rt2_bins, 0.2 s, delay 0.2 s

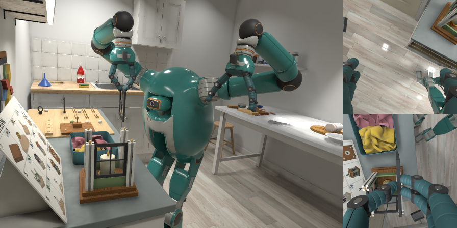R 431 64 328, -4 2 -100, -86 50 4, 0, tips 0 -10 145, 12 7 146, -12 7 146. L 325 453 338, 30 0 -95, 0 -100 0, 126, tips 0 75 145, 12 -74 147, -12 -74 147. Base. Camera 1012 747 451, -78 -59 -23, -62 78 10

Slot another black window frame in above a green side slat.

0 128 128 128 128 128 128 255 128 128 128 128 128 128 128 128 128 128 128 128 128 128 128 0 128 128 128 128 128 128 128 128 128 128 128 128
